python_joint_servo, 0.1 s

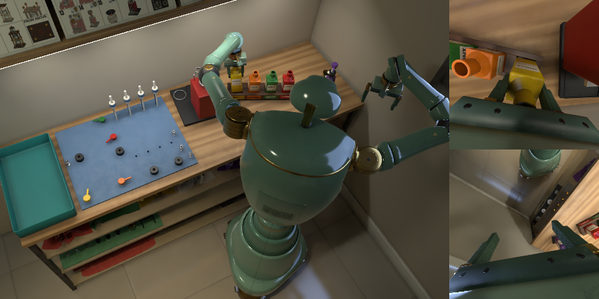R joints 126 57 -95 114 -112 127 -166, 397 -260 1186, 0 0 -100, 0 100 0, 110. L joints 83 45 -82 55 124 -103 63, 568 397 937, -6 -14 -99, -37 92 -10, 55. Torso joints 352. Base. Camera -853 30 2451, 53 15 -83, 33 -94 4
right.servo_j([2.196, 0.992, -1.654, 1.997, -1.953, 2.214, -2.894])
right.gripper.move(0.110)
left.servo_j([1.444, 0.792, -1.430, 0.962, 2.160, -1.802, 1.093])
left.gripper.move(0.055)
torso.move(0.352)
base.move(0.000, 0.000, 0.000)

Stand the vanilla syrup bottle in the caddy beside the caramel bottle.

right.servo_j([2.195, 0.990, -1.654, 1.995, -1.953, 2.214, -2.893])
left.servo_j([1.446, 0.820, -1.454, 1.072, 2.074, -1.756, 1.163])
left.gripper.move(0.045)
